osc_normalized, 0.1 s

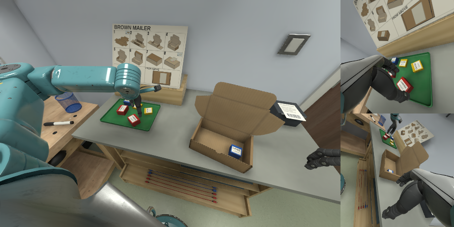R 410 -270 1034, 1 0 -100, 50 86 1, 85, tips 15 -3 124, 21 97 125, 4 97 125. L 423 363 985, 0 -1 -100, -54 -84 0, 65, tips 15 -6 125, 21 -87 126, 4 -86 126. Base. Head 29 44. Camera 152 39 1336, 63 35 -70, 48 -88 0

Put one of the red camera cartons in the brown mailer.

[0.000, 0.000, 0.000, 0.000, 0.000, 0.000, -0.76, 0.000, 0.000, 0.000, 0.000, 0.000, 0.000, 0.000, 0.000, 0.000, -0.009, 0.026, -0.004, -0.003, -0.006, 0.042, -0.37, 0.000, 0.000, 0.000, 0.000, 0.000, 0.000, 0.000, 0.000, 0.000, 0.000, 0.000, 0.000, 0.000, 0.000]
